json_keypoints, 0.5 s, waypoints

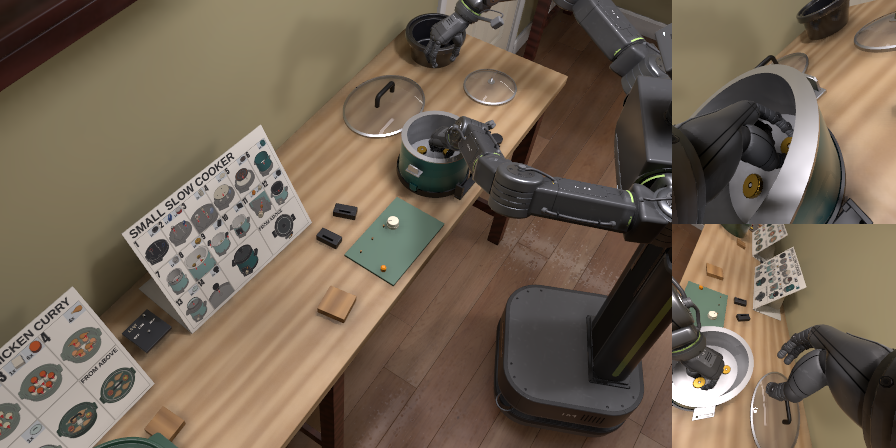R 563 -200 320, -1 0 -100, 87 49 0, 35, tips 13 15 104, 20 63 105, 5 63 105, -8 34 55, -18 33 50. L 516 -137 68, -14 -13 -98, -76 65 2, 4, tips 1 -28 104, 24 -52 105, 5 -37 58, -8 -34 53, -18 -34 47. Base. Camera 568 1144 1399, 12 -59 -80, -98 -19 0
{"right": {"points": [564.1, -200.1, 439.9, 539.0, -213.3, 320.1, 587.3, -185.9, 319.8], "thumb": [12.9, 15.2, 104.3], "index": [19.7, 63.5, 105.0], "middle": [5.3, 63.1, 105.1], "ring": [-8.5, 33.8, 55.3], "little": [-17.6, 32.9, 49.8]}, "left": {"points": [532.0, -121.3, 185.6, 506.3, -129.3, 68.0, 524.7, -145.2, 67.6], "thumb": [1.4, -28.0, 103.6], "index": [23.9, -52.5, 105.3], "middle": [5.1, -37.4, 58.2], "ring": [-8.4, -33.8, 53.2], "little": [-18.2, -34.1, 47.2]}, "base": [0.0, 0.0, 0.000]}

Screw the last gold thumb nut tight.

{"right": {"points": [564.3, -199.9, 440.0, 539.0, -213.0, 320.2, 587.4, -185.6, 319.9], "thumb": [12.7, 15.2, 104.3], "middle": [5.3, 63.2, 105.2], "ring": [-8.5, 33.6, 55.4], "little": [-17.6, 32.9, 49.6]}, "left": {"points": [532.0, -121.0, 185.6, 502.6, -125.8, 68.1, 528.7, -148.5, 67.5], "thumb": [4.0, -18.8, 103.7], "index": [20.6, -59.1, 104.5], "middle": [5.1, -37.4, 59.2], "ring": [-8.4, -33.8, 53.4], "little": [-17.9, -34.1, 46.4]}, "base": [0.1, 0.0, 0.000]}
